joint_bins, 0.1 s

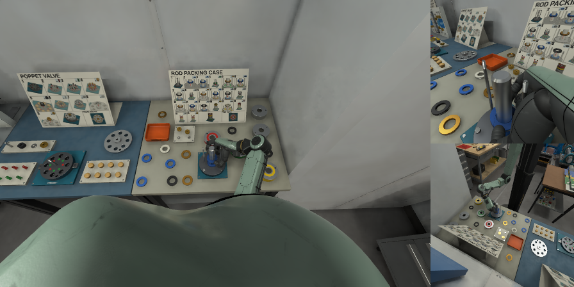R joints -14 9 89 53 -95 -32, 420 289 79, -56 28 -78, 42 91 2, 28, tips 21 24 129, 22 88 131, 8 54 76, -14 52 67. Torso joints 764. Base. Head 34 58. Camera 88 39 880, 44 30 -85, 56 -83 0

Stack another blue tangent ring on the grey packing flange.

128 129 121 128 132 123 28 128 128 128 128 128 128 128 128 128 128 128 128 128 128 128 128 128 128
